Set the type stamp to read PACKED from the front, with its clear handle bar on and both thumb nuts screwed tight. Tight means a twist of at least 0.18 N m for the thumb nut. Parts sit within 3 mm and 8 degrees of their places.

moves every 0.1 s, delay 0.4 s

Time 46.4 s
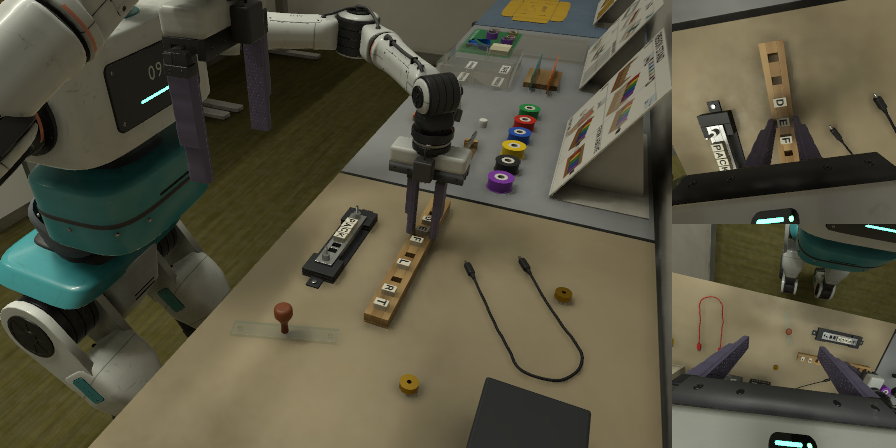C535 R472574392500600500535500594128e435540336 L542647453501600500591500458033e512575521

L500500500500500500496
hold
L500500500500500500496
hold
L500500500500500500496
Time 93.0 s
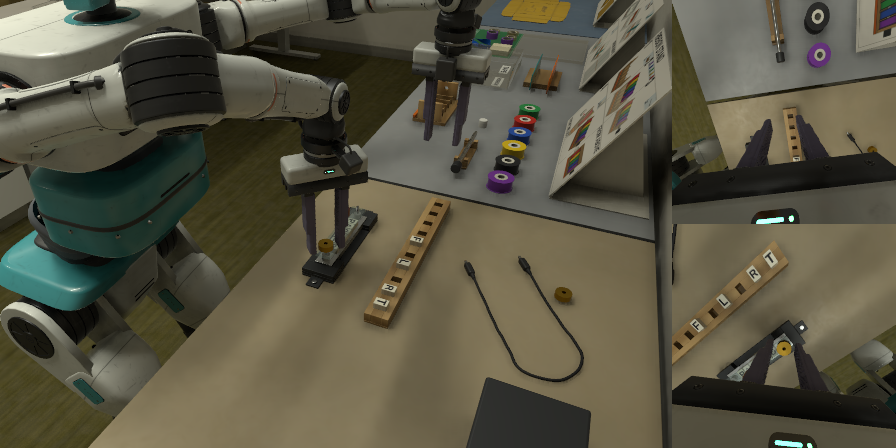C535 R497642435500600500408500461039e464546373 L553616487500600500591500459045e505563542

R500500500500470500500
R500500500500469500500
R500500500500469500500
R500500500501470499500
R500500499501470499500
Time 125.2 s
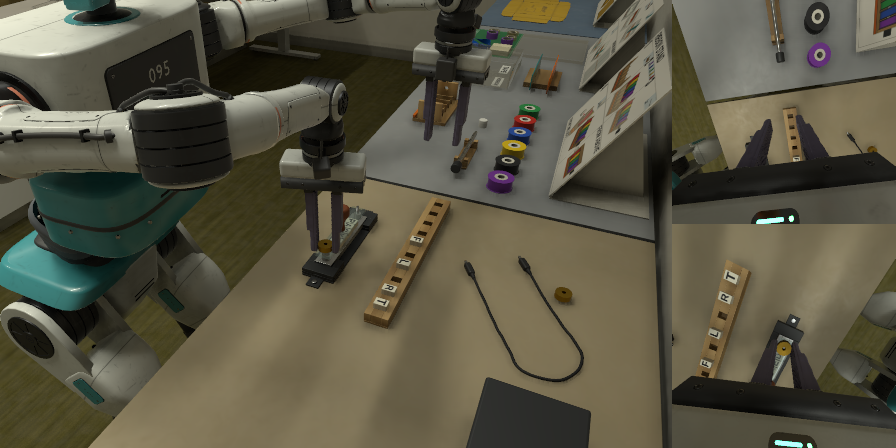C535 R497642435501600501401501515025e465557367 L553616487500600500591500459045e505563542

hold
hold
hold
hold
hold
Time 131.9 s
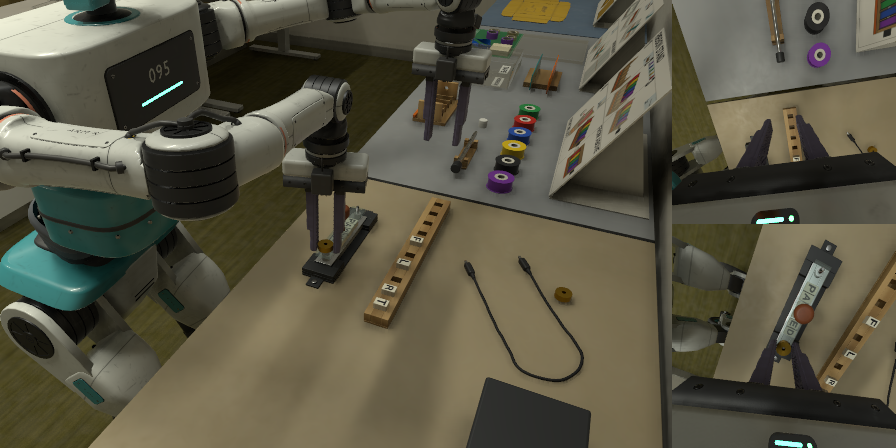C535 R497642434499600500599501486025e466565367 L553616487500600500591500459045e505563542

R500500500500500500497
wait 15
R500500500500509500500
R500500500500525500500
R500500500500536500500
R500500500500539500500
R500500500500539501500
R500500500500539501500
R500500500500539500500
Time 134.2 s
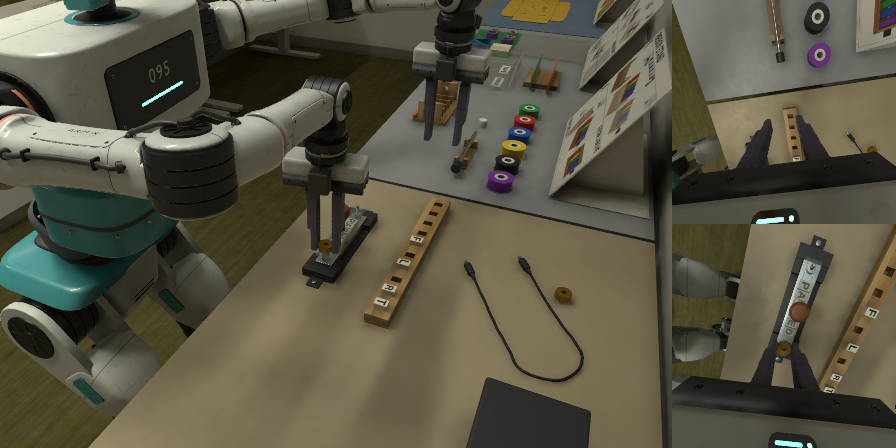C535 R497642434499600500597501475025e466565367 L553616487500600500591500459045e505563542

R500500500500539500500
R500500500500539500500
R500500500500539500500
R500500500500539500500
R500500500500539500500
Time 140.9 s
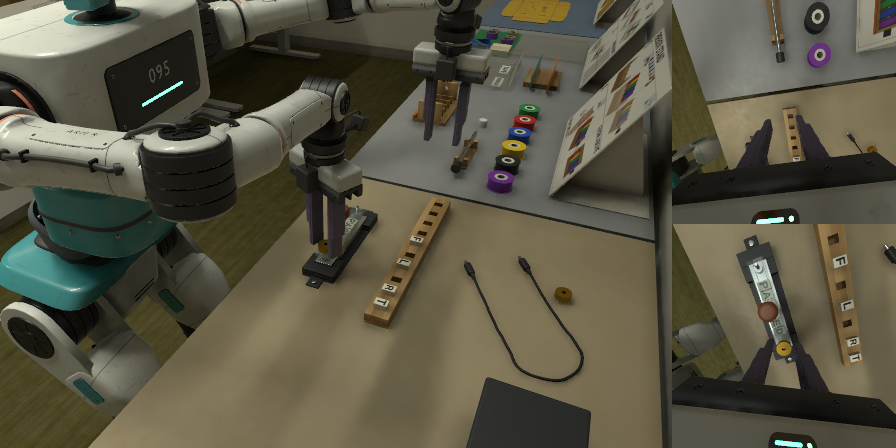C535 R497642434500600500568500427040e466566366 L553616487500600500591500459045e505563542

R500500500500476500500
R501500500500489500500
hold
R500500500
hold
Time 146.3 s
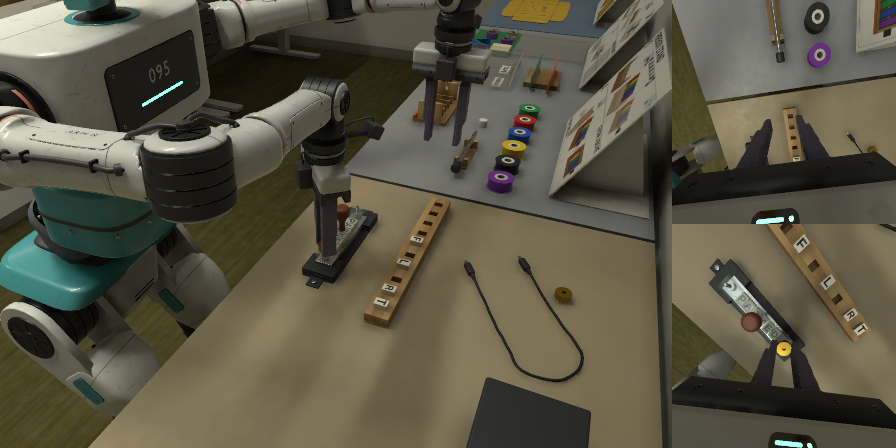C535 R497642434500600500528500404025e466566366 L553616487500600500591500459045e505563542

R500500500500540500500
R500500500500540500500
R500500500500539500500
R500500500500539500500
R500500500500539501500
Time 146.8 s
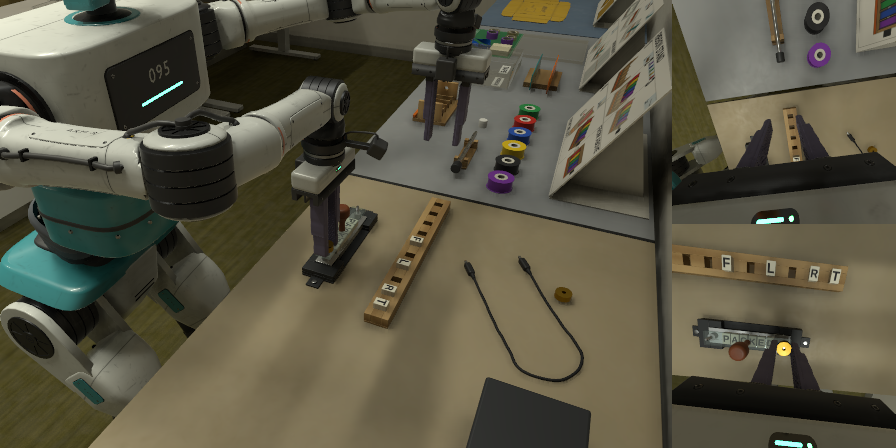C535 R497642435500600500449500414025e466565367 L553616487500600500591500459045e505563542

R500500500500539501500
R500500500500539500500
R499500500500530500500
R500500500500514500500
hold
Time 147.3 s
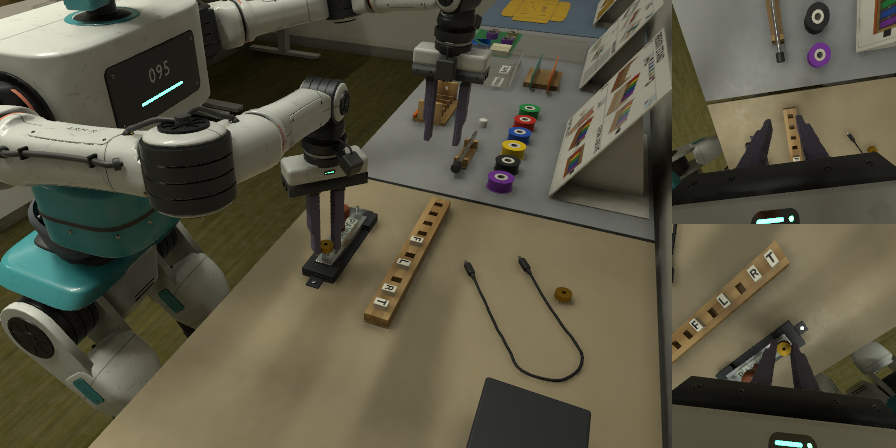C535 R497642435500600500406500465025e466564367 L553616487500600500591500459045e505563542

R500500500
hold
R500500500500500500515e500509498
hold
hold
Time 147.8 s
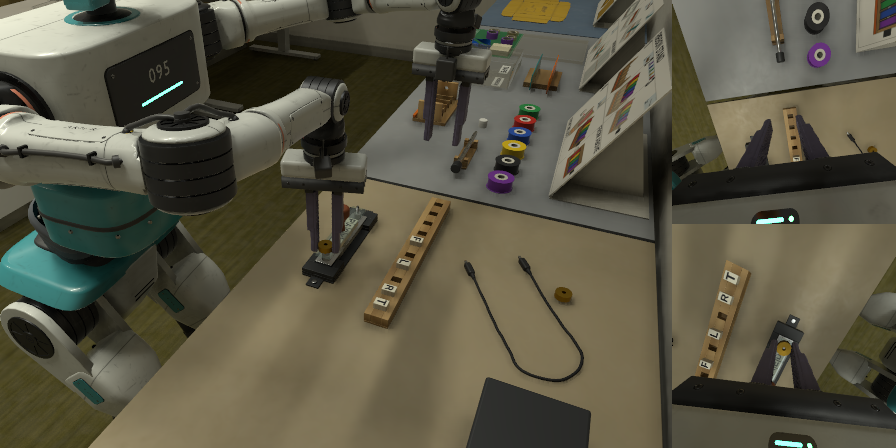C535 R497642435500600500401500514025e466564367 L553616487500600500591500459045e505563542

hold
hold
hold
hold
hold
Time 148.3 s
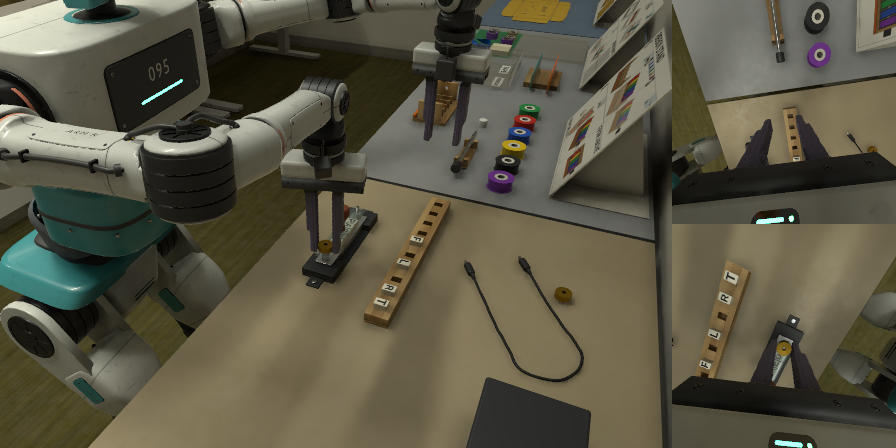C535 R497642435500600500401500515026e466566366 L553616487500600500591500459045e505563542

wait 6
R500500500500500500497
hold
hold
hold
R500500500500500500497
hold
R500500500500500500497
hold
R500500500500500500497
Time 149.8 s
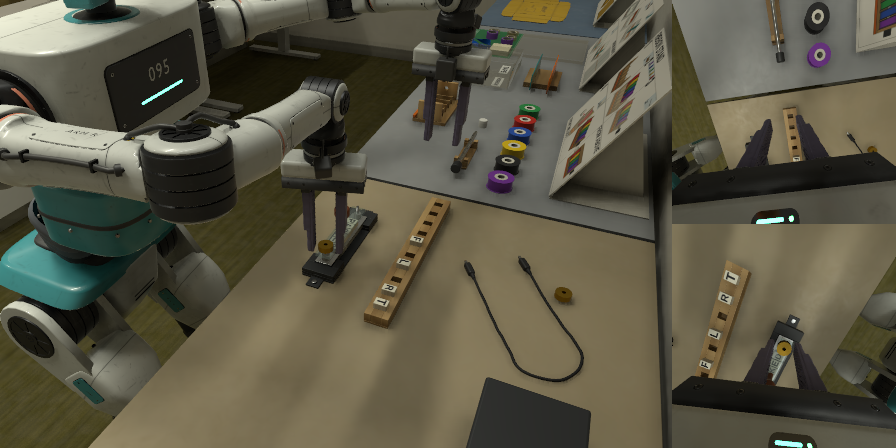C535 R497642434500600500401500514037e466566366 L553616487500600500591500459045e505563542

hold
R500500500500500500497
hold
R500500500500500500497
hold
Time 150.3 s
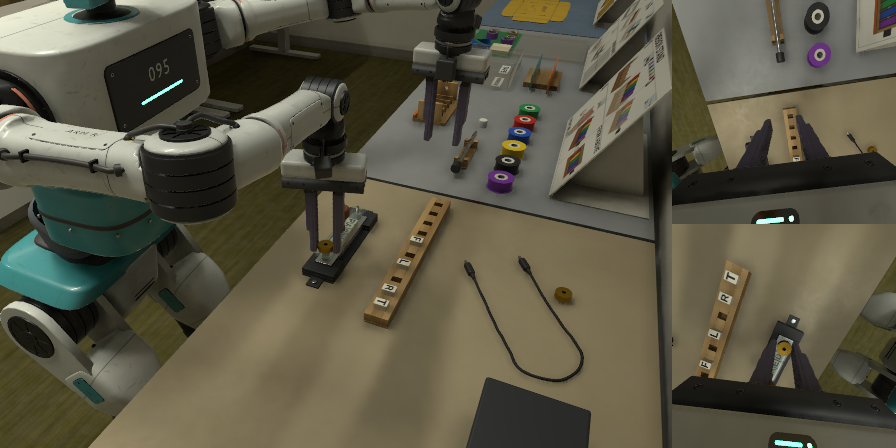C535 R497642434500600500401500514028e466566366 L553616487500600500591500459045e505563542

hold
hold
R500500500500500500497
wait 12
R500500500500500500514
hold
hold
hold
hold
hold
hold
hold
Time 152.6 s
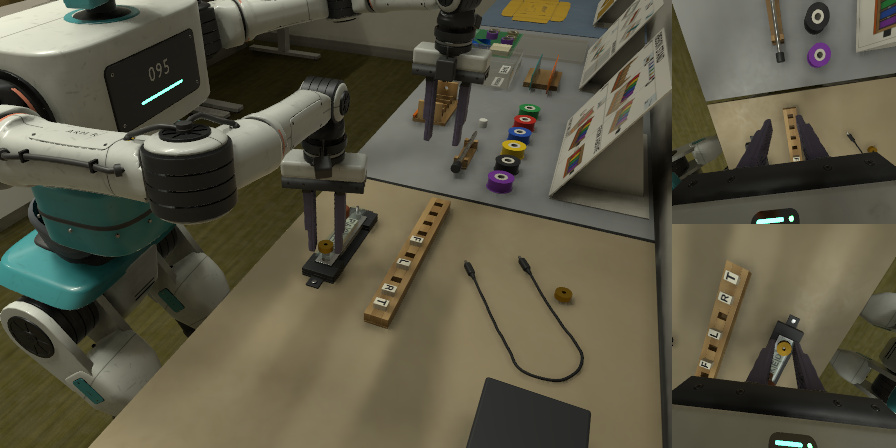C535 R497642434500600500401500514039e466566366 L553616487500600500591500459045e505563542

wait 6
R500500500500493500500
R500500500500481500500
R500500500500472500500
R500500500500470500500
R500500500500470500500
R500500500500470500500
R500500500500470500500
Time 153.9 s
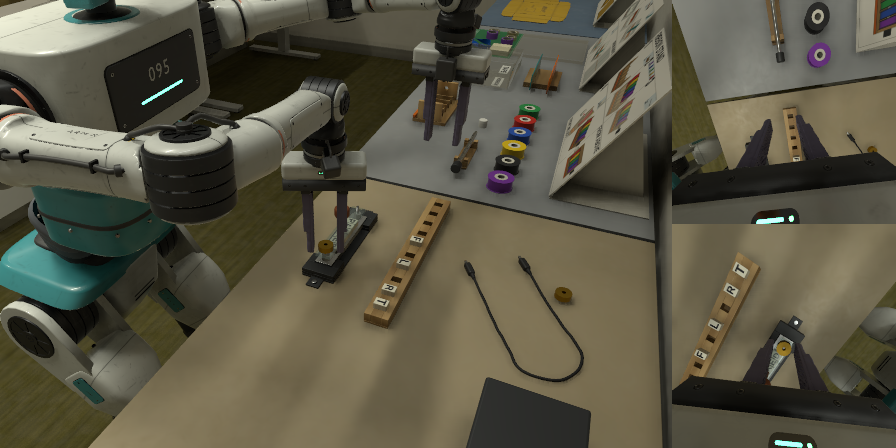C535 R497642435500600500400500501039e466566366 L553616487500600500591500459045e505563542

R500500500500469500500
R500500500500469500500
R500500500500470500500
R500500500500470499500
R500500500501470499500
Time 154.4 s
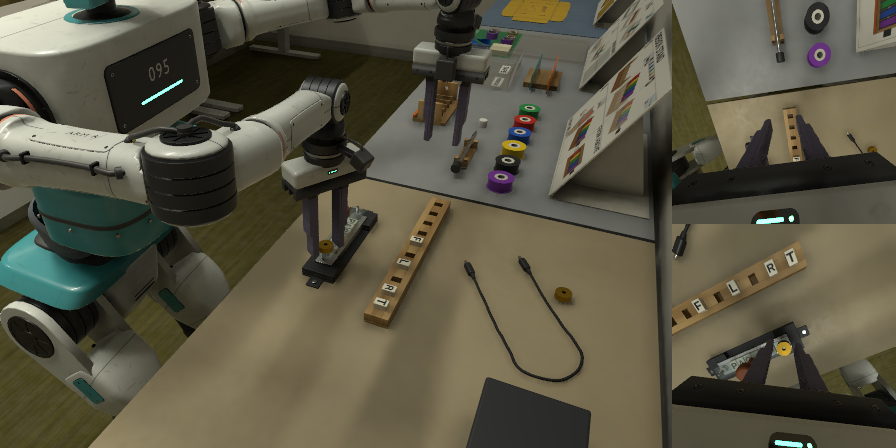C535 R497642435500600500416500446039e466567366 L553616487500600500591500459045e505563542

R500500500500470500500
R500500500500470500500
R500500500500470500500
R500500500500470500500
R500500500500470500500
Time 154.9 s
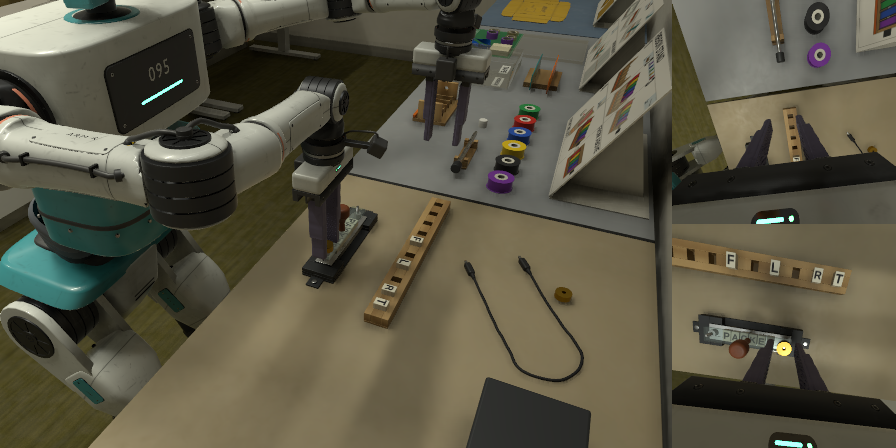C535 R497642435501600501465501406039e466567366 L553616487500600500591500459045e505563542

R500500500500469500500
R500500500500469500500
R500500500500470500500
R500500500500470500500
R500500500500470500500
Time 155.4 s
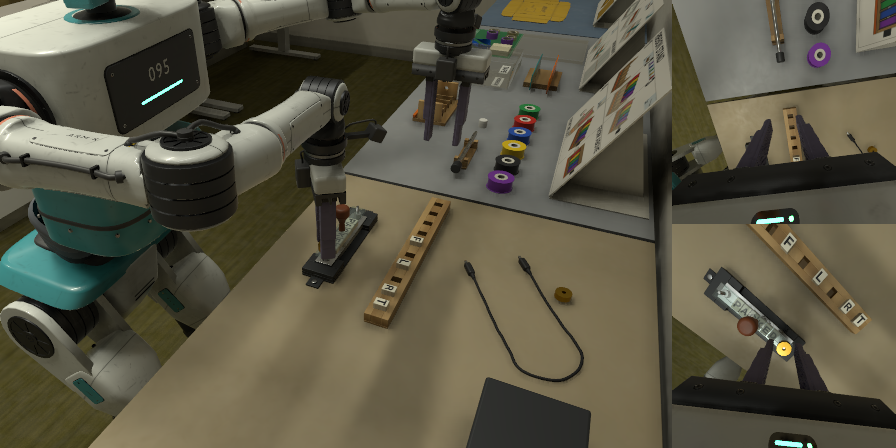C535 R497642434500600501522501402039e466568366 L553616487500600500591500459045e505563542

R500500500500470500500
R500500501500470500500
R500500500500470500500
R500500500501470500500
R500500500501470500500
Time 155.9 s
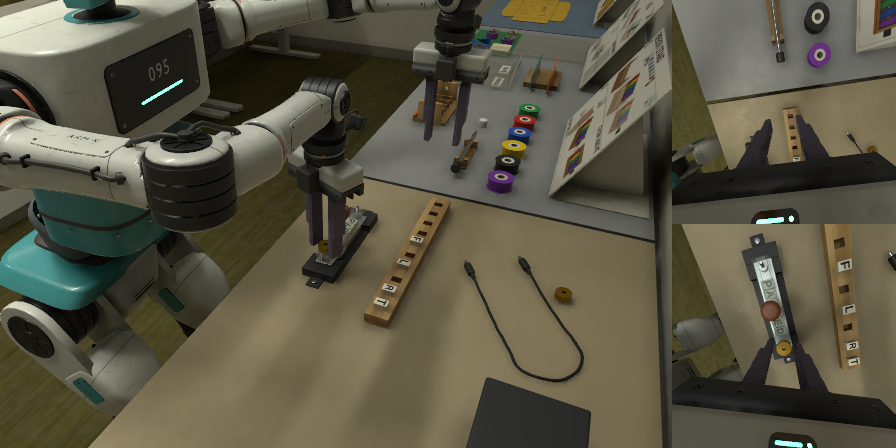C535 R497642434500600501572500431039e466568366 L553616487500600500591500459045e505563542

R500500500500476500500
hold
R500500499500498500500
hold
R500500500500500500500
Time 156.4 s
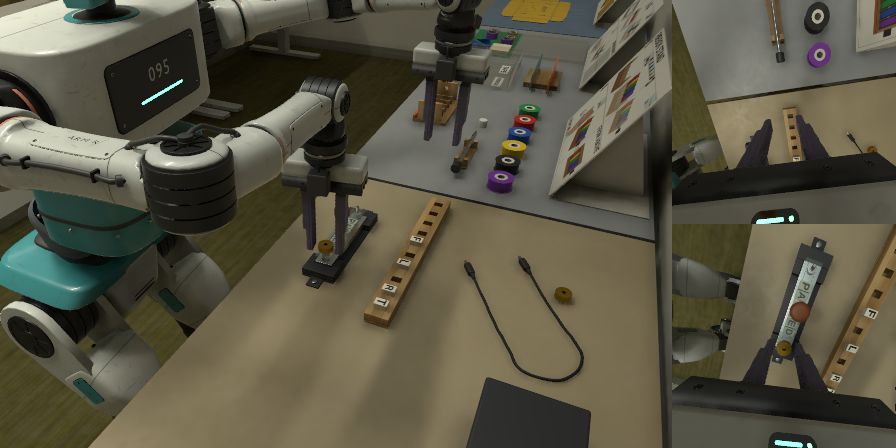C535 R497642434500600501598501480039e466569366 L553616487500600500591500459045e505563542

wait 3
R500500500500500500497
hold
hold
R500500500500500500497
hold
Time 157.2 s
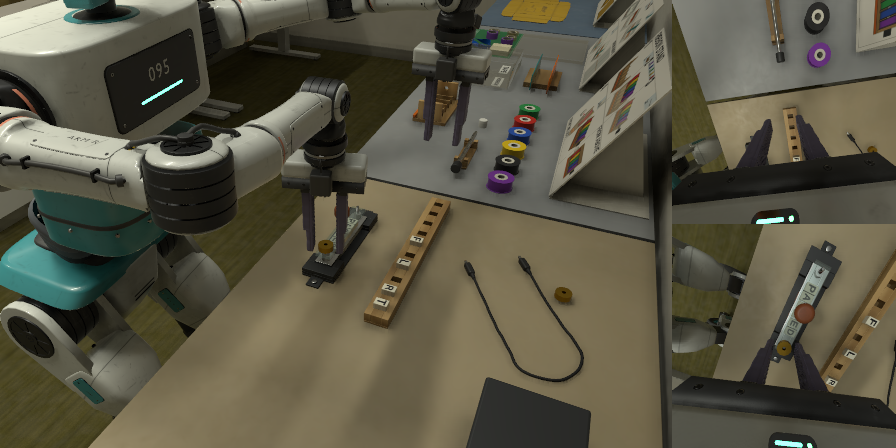C535 R497642434500600501599501486039e466569366 L553616487500600500591500459045e505563542

R500500500500500500497
hold
R500500500500500500497
hold
R500500500500500500497
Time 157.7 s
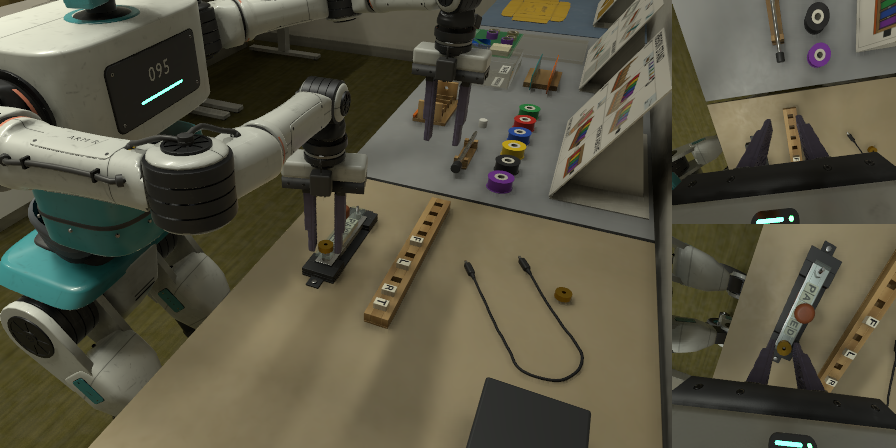C535 R497642434499600501599501486033e466569366 L553616487500600500591500459045e505563542

hold
R500500500500500500497
hold
hold
hold
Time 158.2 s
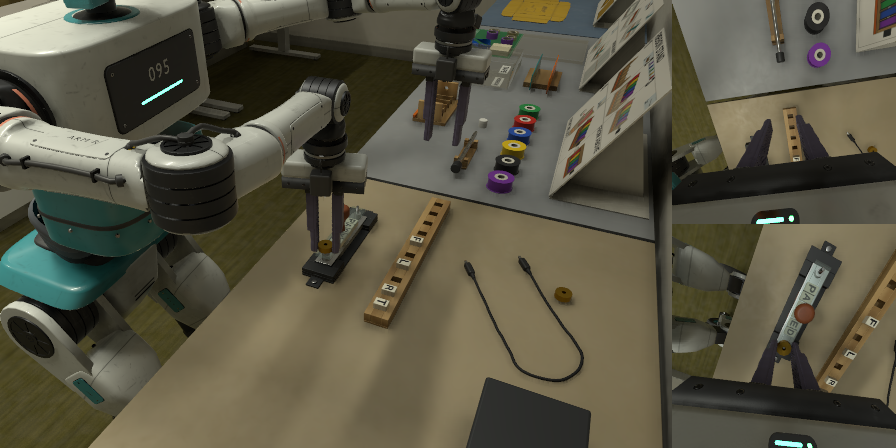C535 R497642434499600501599501486025e466569366 L553616487500600500591500459045e505563542

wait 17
R500500500500504500500
R500500500500510500500
R500500500500514500500
R500500500500515500500
R500500500500515500500
R500500500500515500500
R500500500500515500500
R500500500500515500500
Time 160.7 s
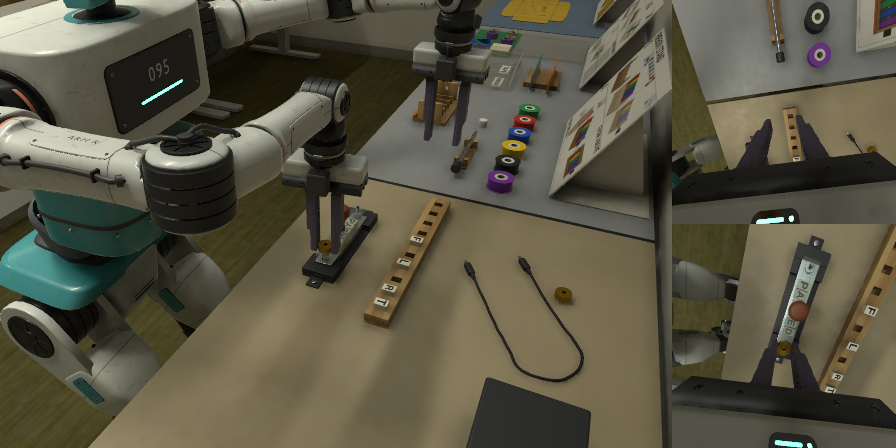C535 R497642434500600501596501470025e466569366 L553616487500600500591500459045e505563542

R500500500500515500500
R500500500500515500500
R500500500500515500500
R500500500500515500500
R500500500500515500500
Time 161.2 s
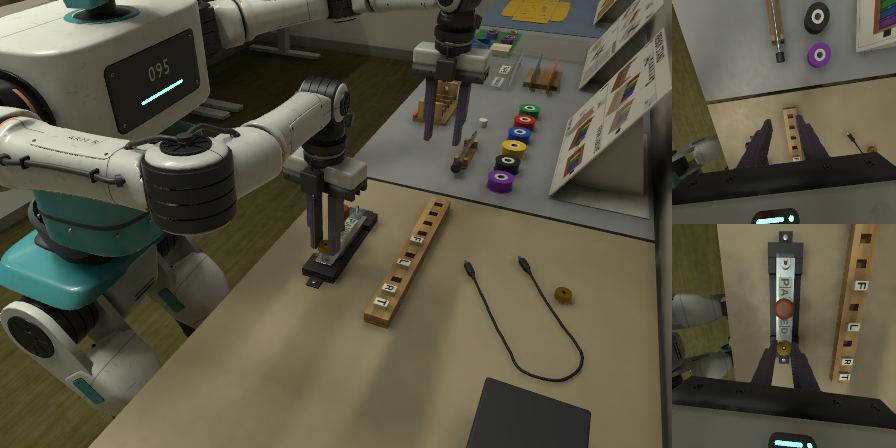C535 R497642434500600501583501444025e466569366 L553616487500600500591500459045e505563542

R500500500500515500500
R500500500500515500500
R500500500500515500500
R500500500500515500500
R500500500500515500500
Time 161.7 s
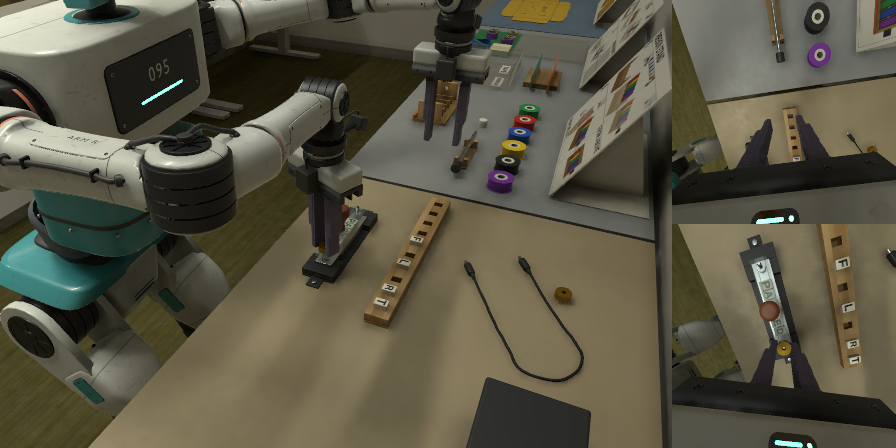C535 R497642434500600501564501423025e466569366 L553616487500600500591500459045e505563542

R500500500500512501500
hold
R500500500500501500500
hold
hold
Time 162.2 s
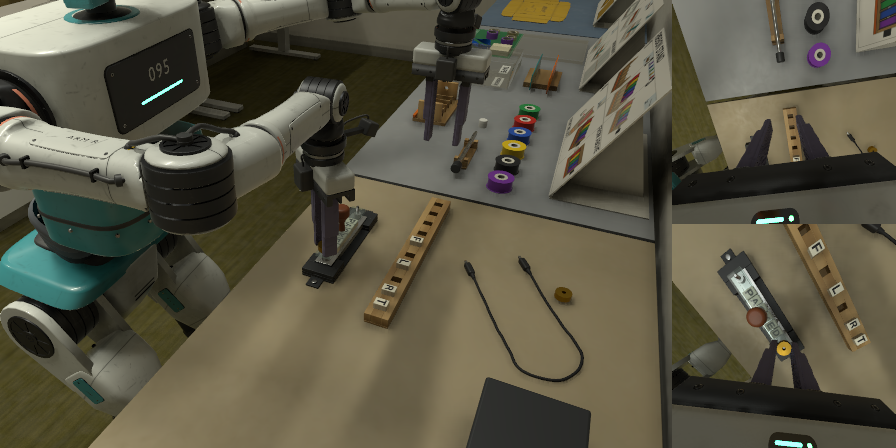C535 R497642434500600501539501408025e466568366 L553616487500600500591500459045e505563542

R500500500500508500500
R500500500500524500500
R500500500500535500500
R500500500500538500500
R500500500500538500500
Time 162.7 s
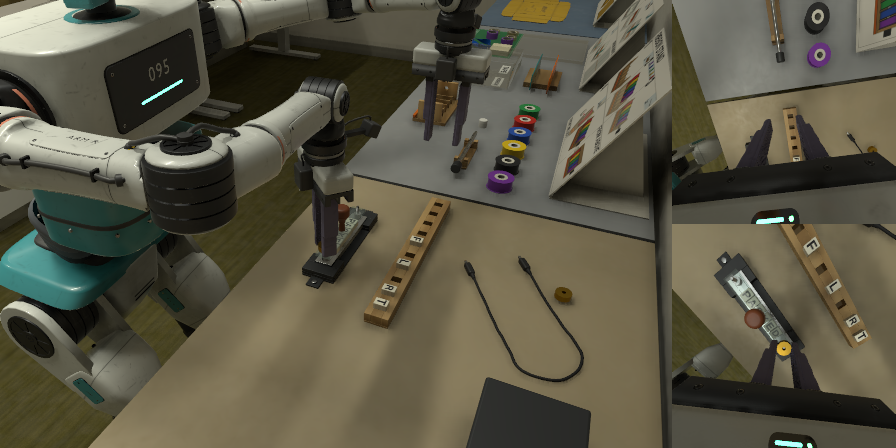C535 R497642434500600501535501406025e466568366 L553616487500600500591500459045e505563542

R500500500500538501500
R500500500500538501500
R500500500500538500500
R500500500500538500500
R500500500500538500500
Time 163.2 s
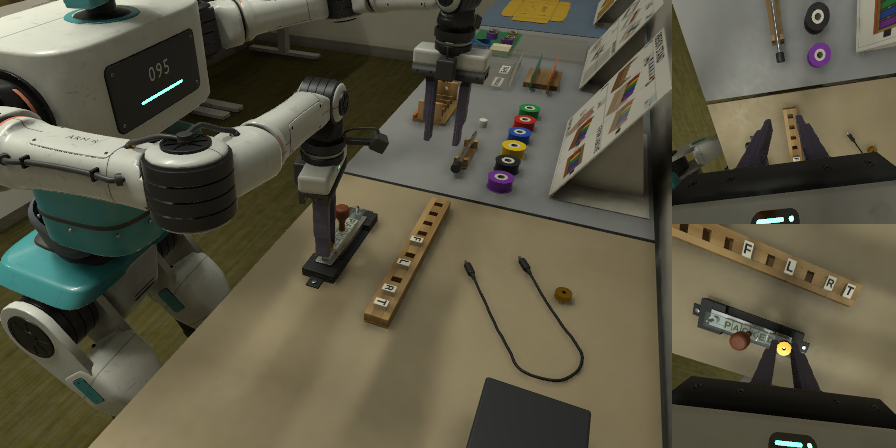C535 R497642435501600501471501404025e466568366 L553616487500600500591500459045e505563542

R500500500500538501500
R500500500500538501500
R500500500500529500500
R500500500500514500500
hold
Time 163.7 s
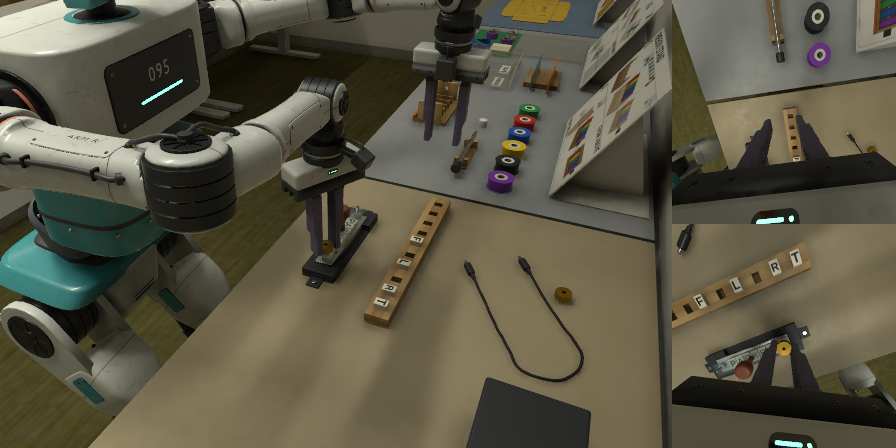C535 R497642435501600500415501448025e466568366 L553616487500600500591500459045e505563542

hold
R500500500500500500514
hold
hold
hold
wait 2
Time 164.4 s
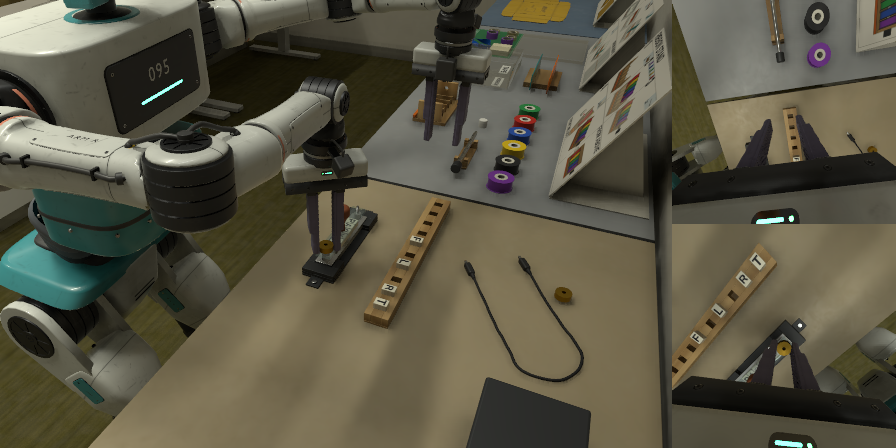C535 R497642435500600500402500480025e466568366 L553616487500600500591500459045e505563542

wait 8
R500500500500493500500
R500500500500481500500
R500500500500472500500
R500500500500470500500
R500500500500470500500
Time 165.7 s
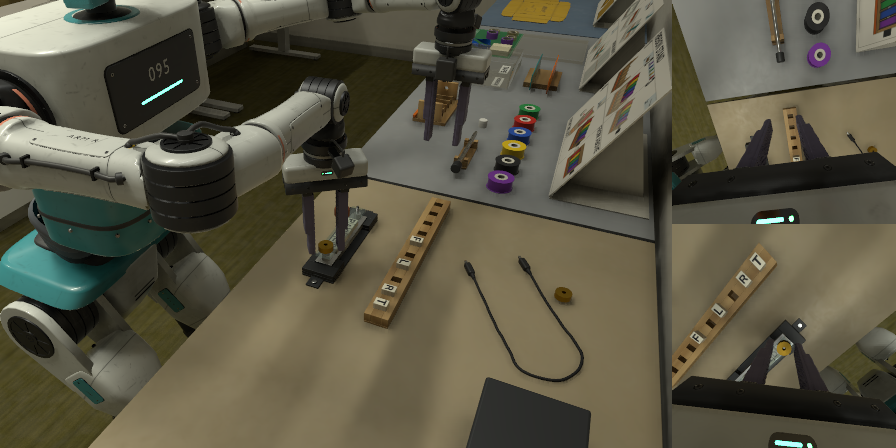C535 R497642435500600500402500479039e466568366 L553616487500600500591500459045e505563542

R500500500500470500500
R500500500500470500500
R500500500500469500500
R500500500500469499500
R500500500501470499500
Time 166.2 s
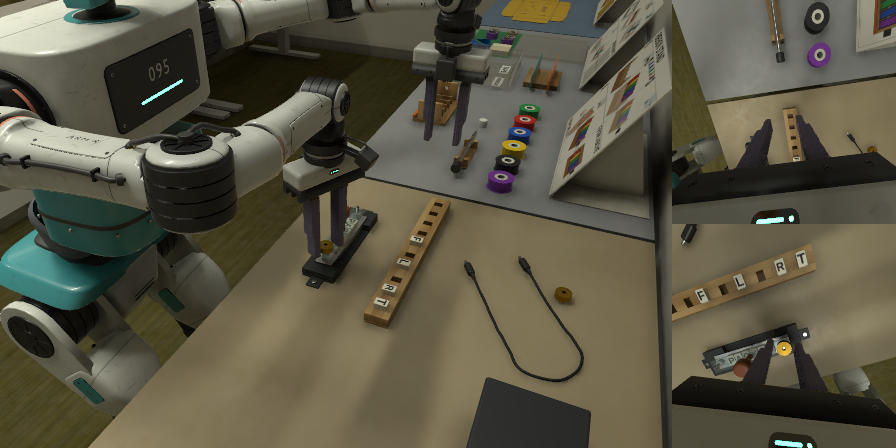C535 R497642435500600500426500432039e466568366 L553616487500600500591500459045e505563542

R500500500500470500500
R500500500500470500500
R500500500500470500500
R500500499500470500500
R500500499500470500500
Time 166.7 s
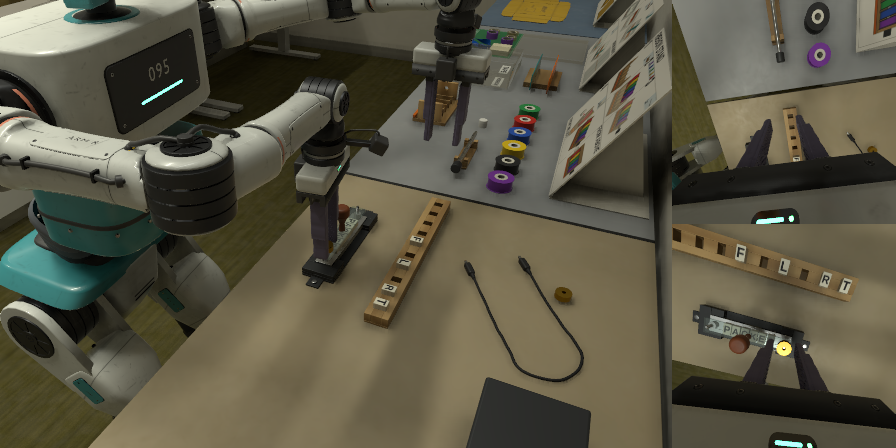C535 R497642435500600501476501403039e466569366 L553616487500600500591500459045e505563542

R500500500500470500500
R500500500500470500500
R500500500500469500500
R500500500500469500500
R500500501500470500500
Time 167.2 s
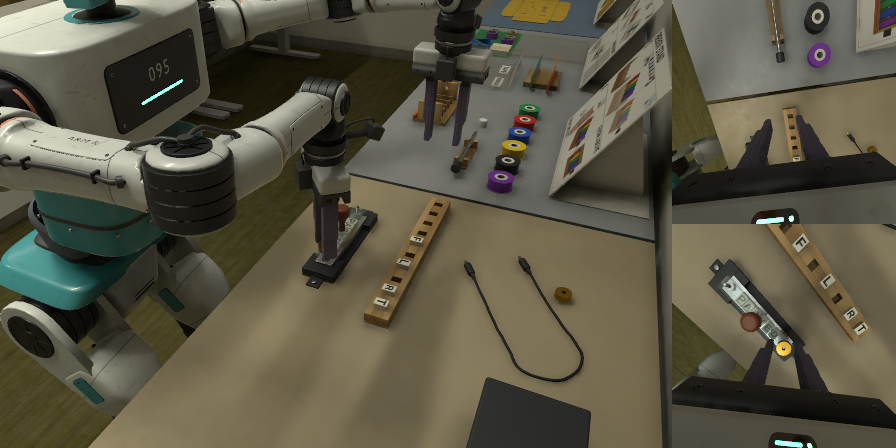C535 R497642434500600501533501406039e466569366 L553616487500600500591500459045e505563542

R500500501500470500500
R500500500500470500500
R500500499500470500500
R500500499500470500500
R500500500500470500500
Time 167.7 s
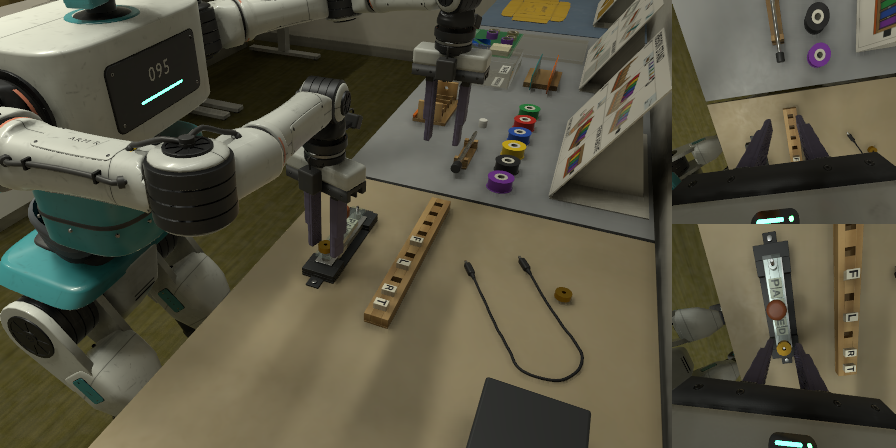C535 R497642434500600501579501439039e466569366 L553616487500600500591500459045e505563542

R500500500500470500500
R500500500500470500500
R500500500500476500500
hold
R500500500500498500500
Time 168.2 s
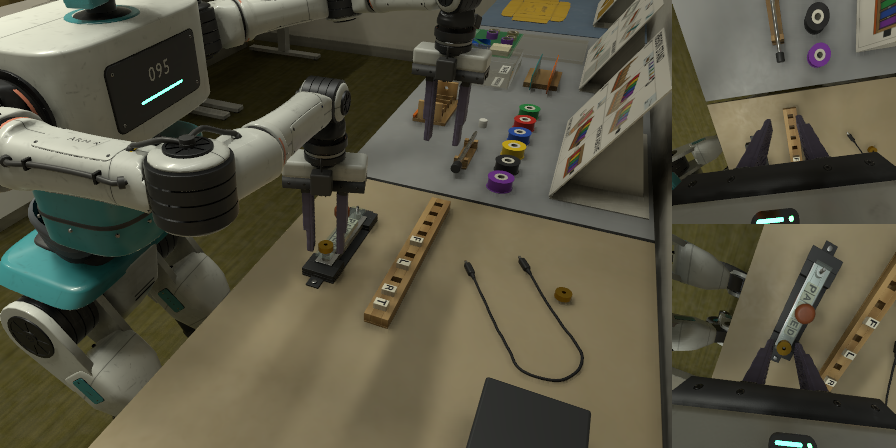C535 R497642434499600500600501493039e466569366 L553616487500600500591500459045e505563542

hold
hold
R500500501
hold
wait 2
R500500500500500500497
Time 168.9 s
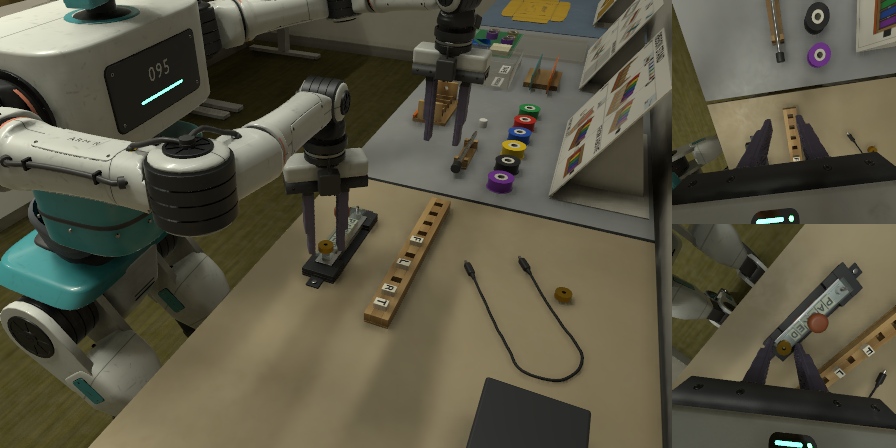C535 R497642434500600500598500520039e466569366 L553616487500600500591500459045e505563542

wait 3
R500500500500500500497
hold
R500500500500500500497
hold
R500500500500500500497
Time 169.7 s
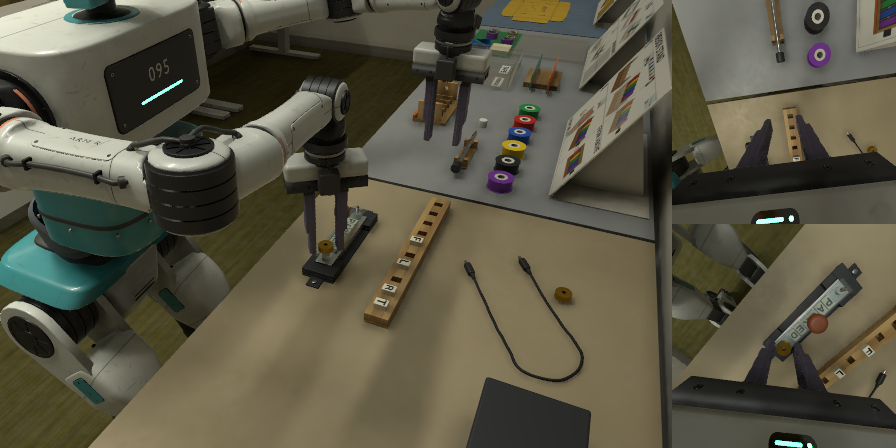C535 R497642434500600500598500520032e466569367 L553616487500600500591500459045e505563542

hold
R500500500500500500497
hold
R500500500500500500497
hold
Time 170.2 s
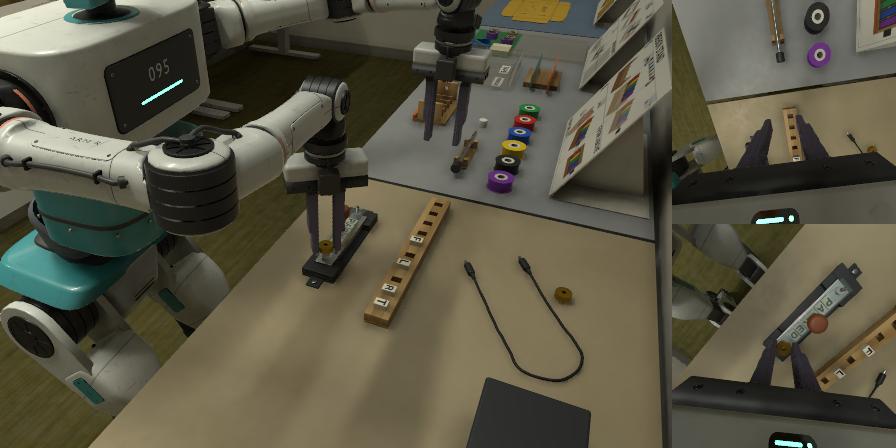C535 R497642434499600500598501520025e466569367 L553616487500600500591500459045e505563542

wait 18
R500500500500509500500
R500500500500524500500
R500501500500535500500
R500501500500539500500
R500501499500540500500
R500500499500539500500
R500500499500539500500
R500500500500539500500
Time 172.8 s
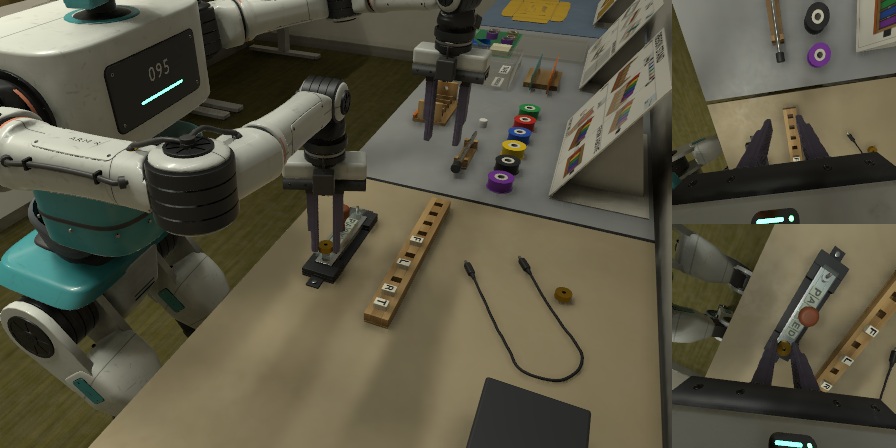C535 R497642434500600500599500488025e466569366 L553616487500600500591500459045e505563542

R500500500500539500500
R500500499500539500500
R500500499500539500500
R500500499500539500500
R500500500500539500500
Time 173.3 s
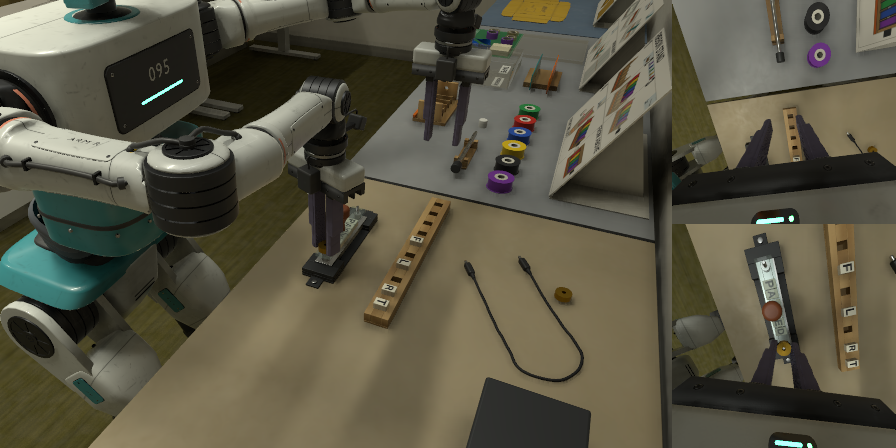C535 R497642434500600501565501424025e466570366 L553617487500600500591500459045e505563542

R500500500500540500500
R500500500500540500500
R500500500500539500500
R500500500500539500500
R500500500500539500500
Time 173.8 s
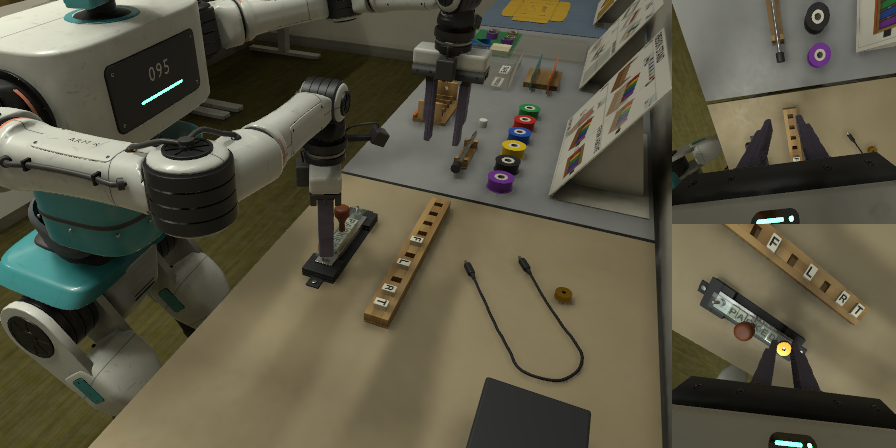C535 R497642434500600501496501400025e466570366 L553616487500600500591500459045e505563542

R500500500500539500500
R500500500500539500500
R500500500500539500500
R500500500500530500500
R500500500500514500500
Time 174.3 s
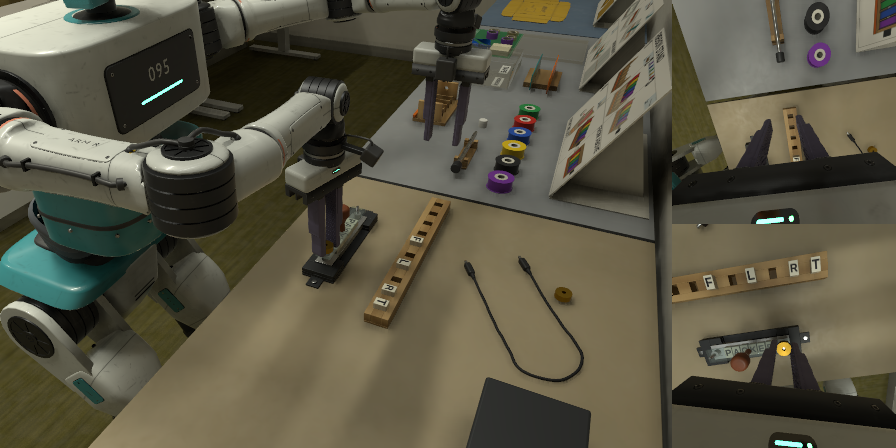C535 R497642434500600500429500430025e466570366 L553616487500600500591500459045e505563542

hold
hold
R500500500500500500514
hold
hold
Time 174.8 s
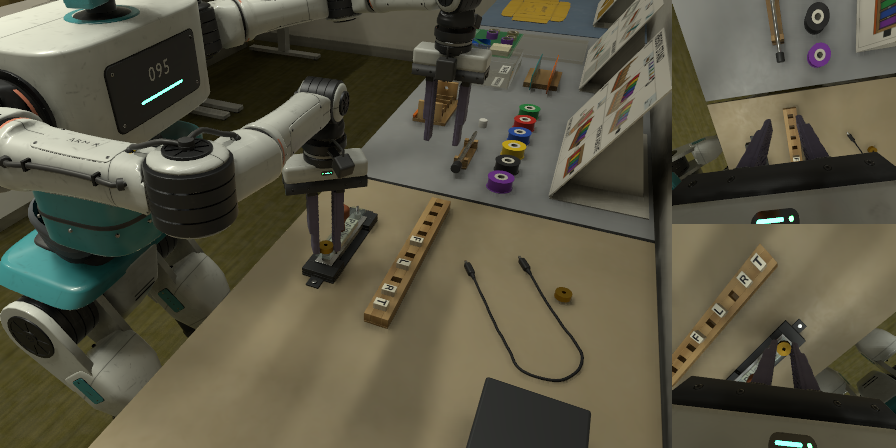C535 R497642434500600500402500480025e466570366 L553616487500600500591500459045e505563542

hold
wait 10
R500500500500493500500
R500500500500481500500
R500500500500472500500
R500500500500470500500
